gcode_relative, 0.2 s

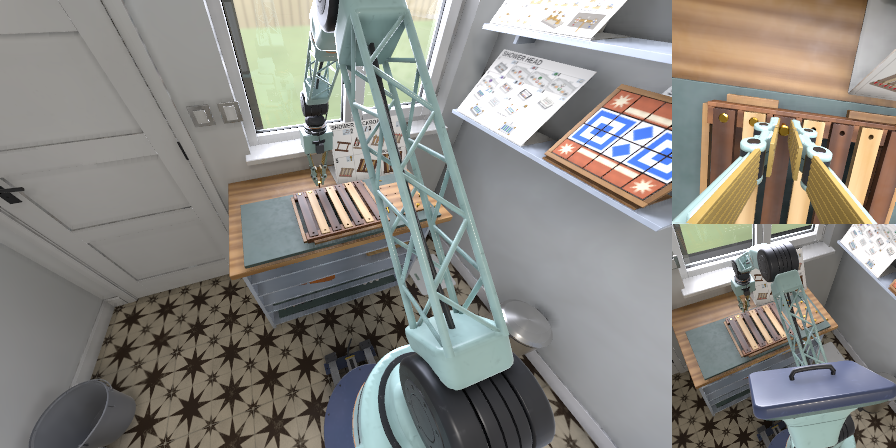R 909 -14 109, 0 0 -100, 0 -100 0, 14. Camera 55 185 749, 64 -21 -74, -32 -95 0

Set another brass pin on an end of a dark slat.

G91 G1 X-4.0 Y0.4 Z-5.9 A-0.6 B-0.2 C0.0 S0.0
